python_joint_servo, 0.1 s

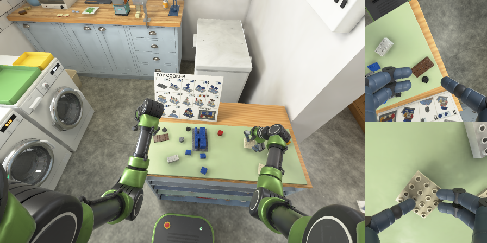R joints 22 14 73 36 -68 113, 576 -354 50, 0 -1 -100, -80 -60 0, 32, tips 0 -25 129, 12 24 131, -12 24 131. L joints -7 9 103 -36 -94 -120, 543 226 186, 0 0 -100, 49 87 0, 44, tips 0 31 129, 12 -30 130, -12 -30 131. Torso joints 818. Base. Camera 106 5 932, 56 5 -83, 9 -100 0
right.servo_j([0.379, 0.250, 1.282, 0.630, -1.195, 1.974])
right.gripper.move(0.032)
right.move_thumb(0.000, -0.025, 0.129)
right.move_index(0.012, 0.024, 0.131)
right.move_middle(-0.012, 0.024, 0.131)
left.servo_j([-0.129, 0.161, 1.797, -0.637, -1.637, -2.101])
left.gripper.move(0.044)
left.move_thumb(0.000, 0.031, 0.129)
left.move_index(0.012, -0.030, 0.130)
left.move_middle(-0.012, -0.030, 0.131)
torso.move(0.818)
base.move(0.000, 0.000, 0.000)

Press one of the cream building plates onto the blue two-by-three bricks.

right.servo_j([0.284, 0.228, 1.385, 0.591, -1.223, 2.086])
right.gripper.move(0.017)
right.move_thumb(0.000, -0.021, 0.127)
right.move_index(0.012, 0.021, 0.129)
right.move_middle(-0.012, 0.021, 0.130)
left.servo_j([-0.129, 0.161, 1.796, -0.637, -1.637, -2.101])
left.move_middle(-0.012, -0.030, 0.130)
